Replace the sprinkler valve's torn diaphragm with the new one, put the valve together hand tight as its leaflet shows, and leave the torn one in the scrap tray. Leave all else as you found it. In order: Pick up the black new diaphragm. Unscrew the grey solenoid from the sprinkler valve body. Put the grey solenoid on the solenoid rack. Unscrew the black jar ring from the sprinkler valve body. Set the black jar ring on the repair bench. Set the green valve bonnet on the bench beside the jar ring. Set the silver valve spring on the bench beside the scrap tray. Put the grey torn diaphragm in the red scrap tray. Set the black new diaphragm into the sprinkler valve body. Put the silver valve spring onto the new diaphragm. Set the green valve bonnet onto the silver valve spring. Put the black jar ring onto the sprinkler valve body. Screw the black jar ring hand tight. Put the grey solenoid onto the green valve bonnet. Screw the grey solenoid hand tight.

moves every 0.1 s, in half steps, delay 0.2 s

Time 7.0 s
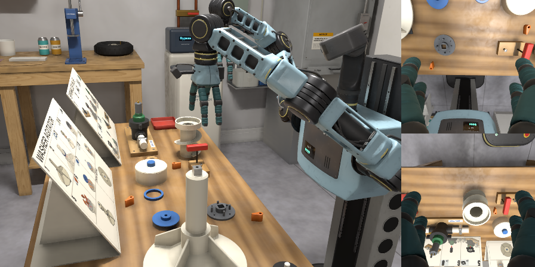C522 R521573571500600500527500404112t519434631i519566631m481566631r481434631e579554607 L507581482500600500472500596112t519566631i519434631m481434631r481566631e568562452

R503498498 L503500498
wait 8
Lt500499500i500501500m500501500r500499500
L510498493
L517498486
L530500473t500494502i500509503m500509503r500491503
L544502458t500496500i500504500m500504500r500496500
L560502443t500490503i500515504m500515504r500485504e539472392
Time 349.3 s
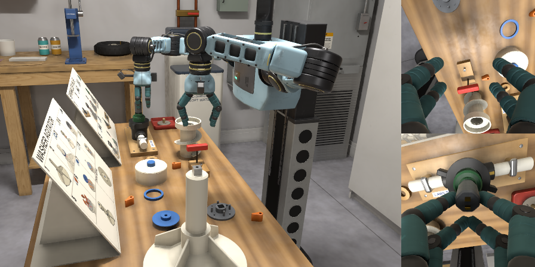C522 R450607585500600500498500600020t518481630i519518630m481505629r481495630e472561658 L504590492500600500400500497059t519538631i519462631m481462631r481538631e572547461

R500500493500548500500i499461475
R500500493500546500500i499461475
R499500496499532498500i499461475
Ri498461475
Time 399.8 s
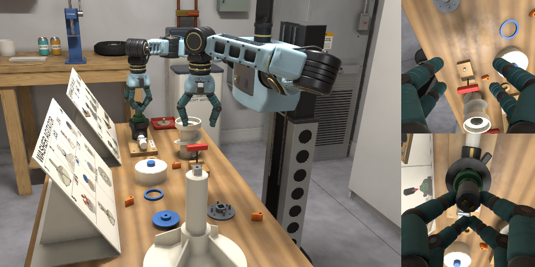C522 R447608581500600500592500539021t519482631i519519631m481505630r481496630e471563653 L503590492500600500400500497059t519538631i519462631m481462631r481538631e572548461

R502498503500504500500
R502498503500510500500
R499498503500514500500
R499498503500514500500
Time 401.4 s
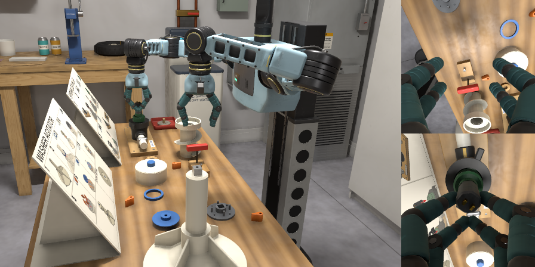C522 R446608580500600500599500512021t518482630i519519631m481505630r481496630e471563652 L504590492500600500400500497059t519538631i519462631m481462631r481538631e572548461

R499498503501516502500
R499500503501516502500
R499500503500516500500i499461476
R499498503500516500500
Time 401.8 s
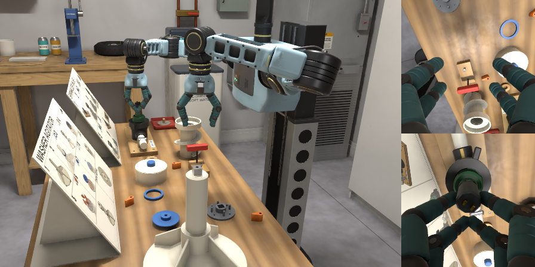C522 R445609580500600500600500503021t518482630i519519631m481505630r481496630e471563651 L504590492500600500400500497059t519538631i519462631m481462631r481538631e572548461

R499498503498516501500
R499498503498516501500
R501498504498514501500
R502498503500510500500
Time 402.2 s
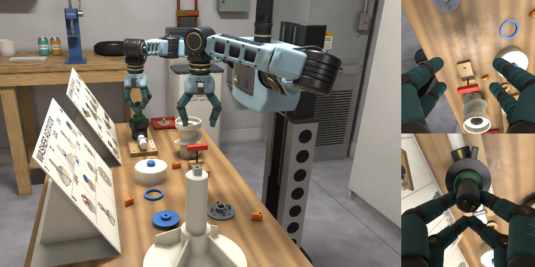C522 R445608580500600500600500494021t518482630i519519631m481505630r481496630e471563651 L504590492500600500400500497059t519538631i519462631m481462631r481538631e572548461

R502498503500506500500
R502498503500506500500
R502498503500506500500
R502498503500506500500
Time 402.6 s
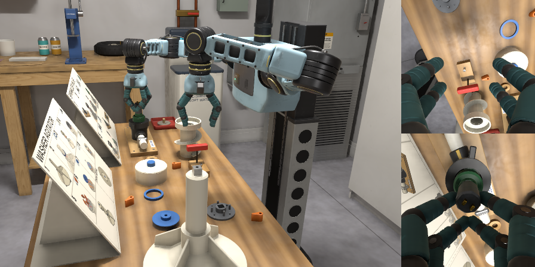C522 R445608580500600500600500490021t518482630i519519631m481505630r481496630e471563652 L503590492500600500400500497059t519538631i519462631m481462631r481538631e572548461

R502498503500506500500
R502498503500506500500i499462476
R502498503500508500500i499462476
R502498503500500500500i499462476
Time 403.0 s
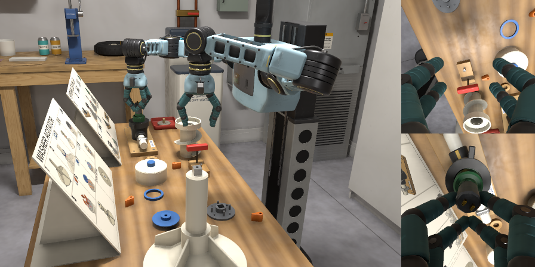C522 R445608580500600500599500488020t518482630i519519631m481505630r481496630e471563652 L503590492500600500400500497059t519538631i519462631m481462631r481538631e572548461

Ri498462476
Ri498462476
Ri498462476
Ri498462476
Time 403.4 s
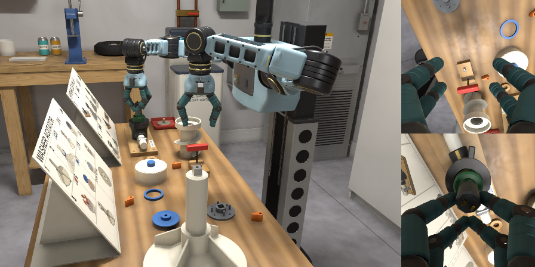C522 R445608580500600500599500488020t518482630i519519630m481505630r481496630e471563652 L504590492500600500400500497059t519538631i519462631m481462631r481538631e572548461

Ri498462476
Ri498461476
R501498502500504500500i498461476
R501498502500506500500i498461476
R499498503500508500500i498461476
R501498504500508500500t501526488i498461476
R502498503500508500500i498461476
R502498503498508501500i498461476
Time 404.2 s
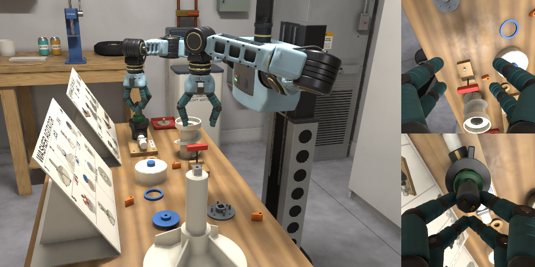C522 R445608580500600500599500486020t518482630i519519630m481505630r481496630e471563651 L504590492500600500400500497059t519538631i519462631m481462631r481538631e572548461

R502498503498508501500i497462476
Ri497462476
R502498503500500500500i497462476
Ri497462476
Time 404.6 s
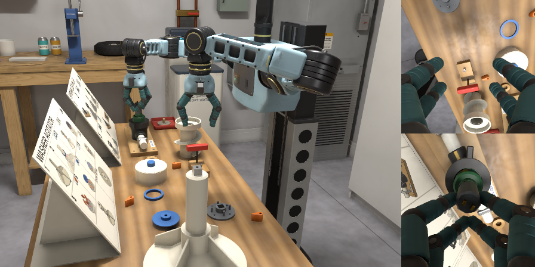C522 R444608580500600499598500483020t517482630i519519630m481505630r481496630e471563652 L503590492500600500400500497059t519538631i519462631m481462631r481538631e572548461

Ri497462476
Ri497461476
Ri497461476
Rt501523489i498464479m500469477r500531476
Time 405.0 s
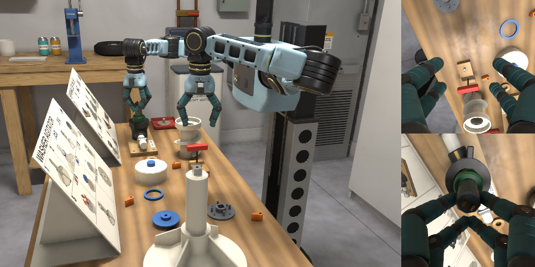C522 R445608580500600499599500484022t517481631i519519631m481506630r481496630e471563652 L504590492500600500400500497059t519538631i519462631m481462631r481538631e572548461

Rt501511496i498482493m500484491r500516491
Rt500499500i500501500m500501500r500499500
Rt500497500i500503500m500503500r500497500
Rt500496500i500504500m500504500r500496500
Rt501488500i500513500m500520500r500480500
Rt501487500m500520500r500479500
Rt501494500i500506500m500516500r500482500
Rt501501500i500499500m500508500
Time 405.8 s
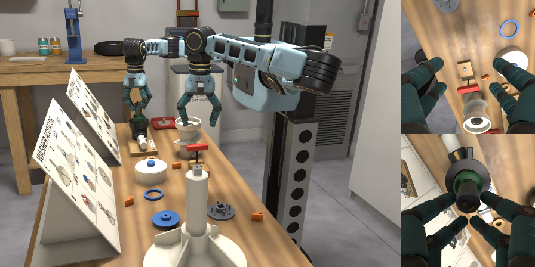C522 R445608580500600499599500483038t518473631i519527631m481517631r481485631e471563652 L504590492500600500400500497059t519538631i519462631m481462631r481538631e572548461

hold
Rt500498500i500502500m500505500r500495500
R501496502m500505500r500495500
R501490502t500498500i500503500m500503500r500497500
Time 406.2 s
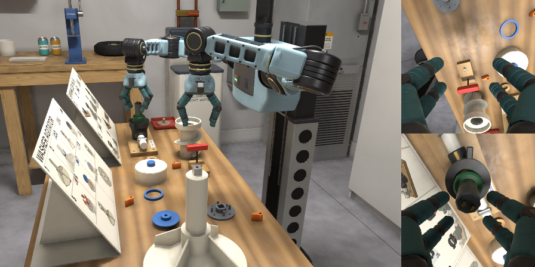C522 R445608580500600499599500483043t519470631i519530631m481528631r481472631e471563652 L504590492500600500400500497059t519538631i519462631m481462631r481538631e572548461

R501474502t500494500i500507500m500507500r500493500
R503458501t500498500i500503500m500503500r500497500
R503444501t500490500i500510500m500510500r500490500
R503436501t500498500i500502500m500503500r500497500
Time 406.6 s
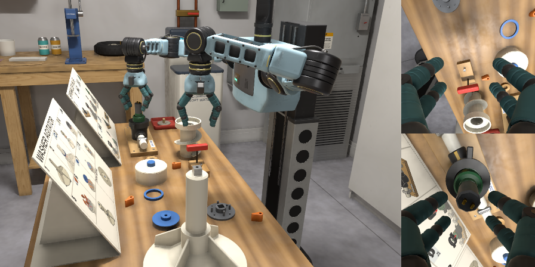C522 R444607580500600499599500483050t519467631i519533631m481533631r481467631e471562652 L504590492500600500400500497059t519538631i519462631m481462631r481538631e572548461

R501434502t500490500i500510500m500510500r500490500
R501440502i500507500
R501456502t500494500
R501476502
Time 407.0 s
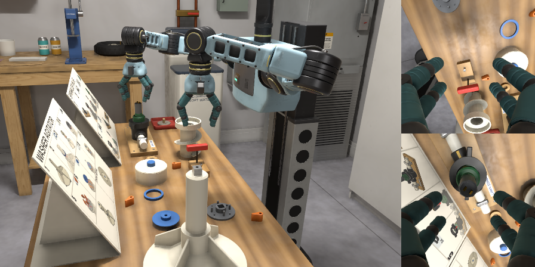C522 R444596580500600499599500483067t519458631i519541631m481541631r481459631e472557650 L504590492500600500400500497059t519538631i519462631m481462631r481538631e572548461

hold
hold
hold
R506496508i500501500m500501500r500499500 Lt500501500i500499500m500499500r500501500
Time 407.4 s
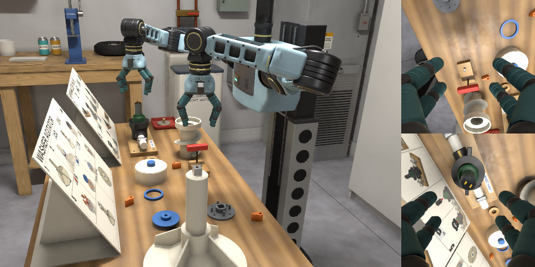C522 R444591580500600499599500483075t519454631i519545631m481546631r481454631e472556649 L504590492500600500400500497059t519538631i519462631m481462631r481538631e572548461

R508492516t500498500i500503500m500503500r500498500e503488515 L504496502t500504500i500497500m500497500r500504500
R514482532 L508494502
R518474545t500496500i500505500m500504500r500496500e510478544 L511490502t500505500i500494500m500494500r500506500
R524466565r500496500e517474561 L514488503t500504500
R530460581t500495500i500505500m500505500r500494500e526468574 L516484502t500505500i500494500m500494500r500505500
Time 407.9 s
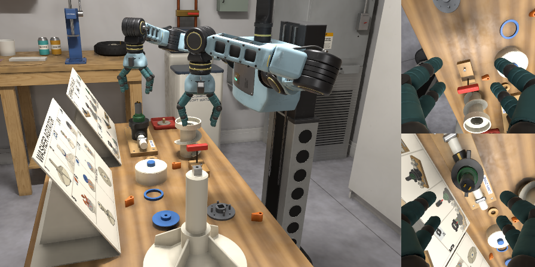C522 R446590583500600499599500483079t519452631i519548631m481548631r481453631e473553654 L504590492500600500400500497065t519541631i519460631m481460631r481541631e573548461

R533460593t500496500 L517484501t500505500i500494500m500494500r500505500
R535462599t500495500i500505500m500506500r500495500 L517482501t500505500i500494500m500494500r500506500
R537466603t500496500r500496500 L516482499t500506500i500494500m500494500r500507500
R537468605t500495500i500506500m500506500r500494500 L516482499t500506500i500494500m500494500r500506500
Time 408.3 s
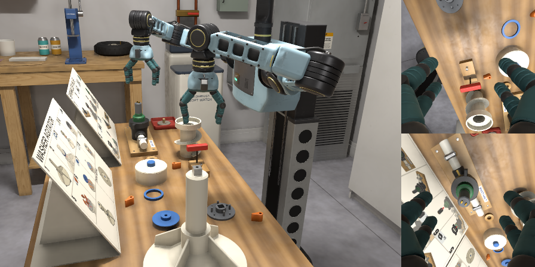C522 R451584596499600499599501483089t519447631i519553631m481552631r481447631e477550668 L506587492500600500400500497077t519547631i519453631m481453631r481546631e574550461

R538470607t500496500i500504500m500504500r500496500 L518482498t500507500i500493500m500493500r500507500
R541472608t500495500i500506500m500505500r500495500 L519482499i500494500m500494500r500506500
R541474608 L519482499t500506500i500493500m500493500r500507500
R541478608t500495500i500505500m500505500r500495500 L521482498t500506500i500494500m500494500r500506500
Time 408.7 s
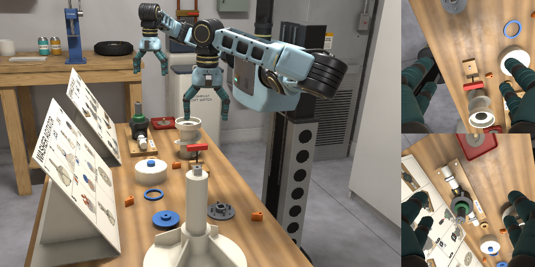C522 R457578614499600499599501483100t519441631i519558631m481558631r481442631e486551682 L509584492500600501400500497092t519554631i519446632m481446632r481554631e576551461

R539486609t500497500 L519482499t500506500i500493500m500493500r500507500
R538492604t500496500i500504500m500504500r500496500 L519484499t500505500i500494500m500494500r500506500
R534494590t500498500i500502500e565512555 L516486499t500504500i500495500m500495500r500505500
R528494575t500498500i500502500m500502500r500498500 L513488498t500503500r500503500
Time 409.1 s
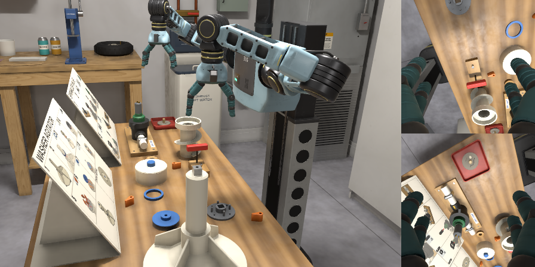C522 R464575631499600498599501483111t519436631i519564631m481564631r481437631e497554695 L512581491500600500400500497107t519562631i519438632m481438632r481562631e578552461

R521494553e545498528 L509492496t500502500r500502500
R514498536 L506494498
hold
hold
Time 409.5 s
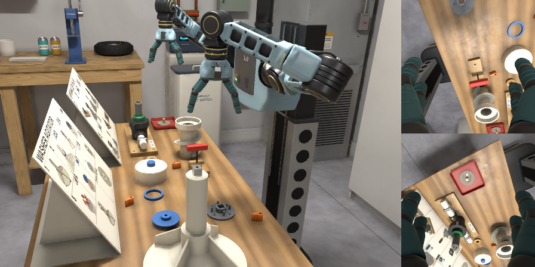C522 R468574644500600499599500483112t519434631i519566631m481566631r481434631e506555701 L514580491500600500400500497112t519566631i519434631m481434631r481566631e578553461

R504498502
hold
R503498501
hold
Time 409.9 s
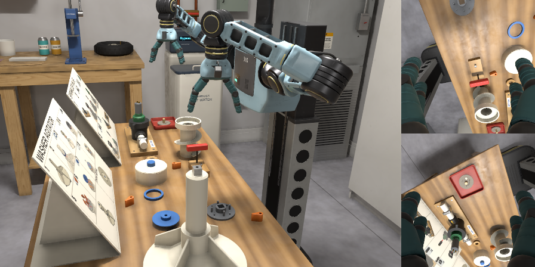C522 R469574645500600499599500483112t519434631i519566631m481566631r481434631e506555701 L514579491500600500400500497112t519566631i519434631m481434631r481566631e578552461

hold
hold
hold
hold
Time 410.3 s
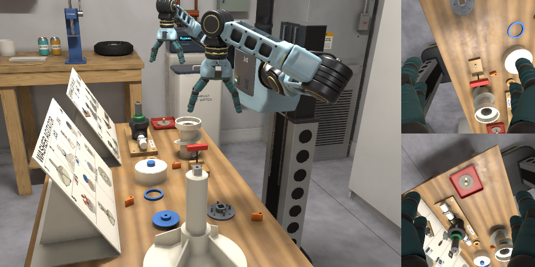C522 R469574645500600499599500483112t519434631i519566631m481566631r481434631e506555701 L514579491500600500400500497112t519566631i519434631m481434631r481566631e578552461

hold
hold
hold
hold
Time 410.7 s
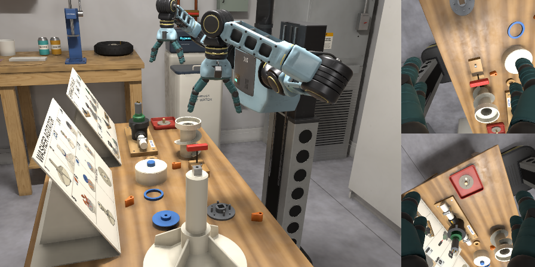C522 R469574645500600499599500483112t519434631i519566631m481566631r481434631e506555701 L514579491500600500400500497112t519566631i519434631m481434631r481566631e578552461

done
